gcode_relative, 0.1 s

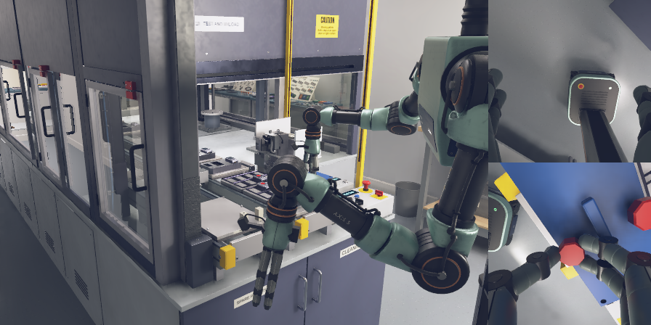R 432 -576 283, 0 0 -100, 43 -90 -1, 16, tips 0 -17 144, 12 17 146, -12 16 145. L 428 230 310, 13 1 -99, 2 -100 0, 126, tips 0 75 145, 12 -74 147, -12 -74 147. Base. Camera 278 989 798, 25 -92 -29, -97 -26 0

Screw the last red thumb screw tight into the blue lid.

T1 G91 G1 X0.1 Y-0.1 Z1.1 A0.0 B0.0 C0.0 S14.3
T1 M100 (thumb) 0.0 -5.2 1.0
T1 M100 (index) 0.0 4.1 1.0
T1 M100 (middle) 0.0 4.1 1.0
